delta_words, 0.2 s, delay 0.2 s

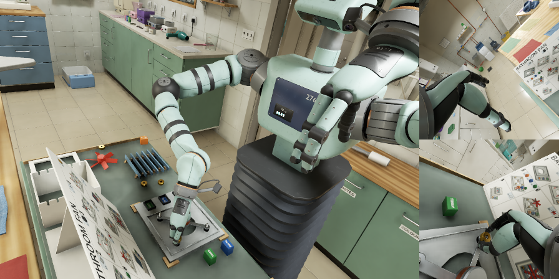R -1 610 501, -1 100 1, -29 1 -96, 11, tips 13 23 104, 13 56 106, 5 38 53. L 152 144 263, 0 100 0, 76 0 65, 81, tips 13 10 103, 18 -89 104, 3 -90 105. Base. Camera 1512, 7 51 86, 99 -14 0

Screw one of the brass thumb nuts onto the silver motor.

R left 1 up 1 near 1 ccw 37 tipright 1 open 5t500496500i500504500m500499508 L near 1 tipaway 0 B500500500
